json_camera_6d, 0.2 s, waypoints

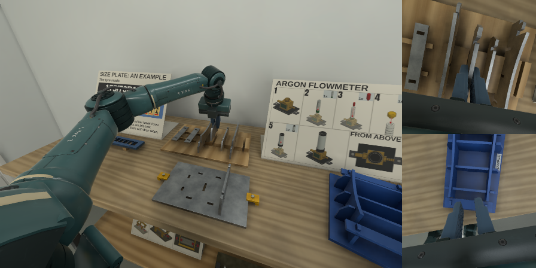R 378 90 237, 11 65 75, 95 15 -27, 20. L 61 -38 648, 12 65 75, 95 14 -27, 6. Base. Head 34 28. Camera 367, 0 -88 -48
{"right": {"position": [0.378, 0.090, 0.237], "rotation": [0.287, -0.742, 0.605, 0.952, 0.151, -0.267], "gripper": 0.020}, "left": {"position": [0.061, -0.038, 0.648], "rotation": [0.285, -0.748, 0.600, 0.951, 0.143, -0.274], "gripper": 0.006}, "base": [0.000, 0.000, 0.000], "head": [0.589, 0.497]}

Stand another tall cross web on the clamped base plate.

{"right": {"position": [0.378, 0.090, 0.237], "rotation": [0.295, -0.742, 0.602, 0.949, 0.156, -0.272], "gripper": 0.020}, "left": {"position": [0.047, -0.049, 0.606], "rotation": [0.286, -0.749, 0.598, 0.951, 0.144, -0.274], "gripper": 0.000}, "base": [0.000, 0.000, 0.001], "head": [0.585, 0.497]}
